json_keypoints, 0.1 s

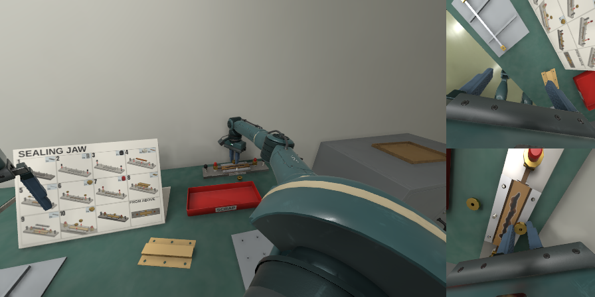R 467 -644 877, -1 0 -100, 100 -7 -1, 25. L 478 44 1088, 0 0 -100, 0 -100 0, 110. Base. Head -51 28. Camera 86 -71 1311, 55 -69 -47, -78 -63 0
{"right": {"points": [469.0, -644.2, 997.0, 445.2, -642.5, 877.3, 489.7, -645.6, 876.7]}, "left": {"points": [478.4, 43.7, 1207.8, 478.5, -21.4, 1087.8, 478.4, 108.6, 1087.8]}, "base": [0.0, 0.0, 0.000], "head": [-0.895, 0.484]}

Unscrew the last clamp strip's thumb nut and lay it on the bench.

{"right": {"points": [469.5, -644.7, 996.8, 449.0, -643.9, 877.0, 487.3, -646.1, 876.6]}, "left": {"points": [478.7, 43.4, 1207.6, 478.7, -21.6, 1087.6, 478.6, 108.4, 1087.6]}, "base": [-0.1, 0.1, 0.000]}
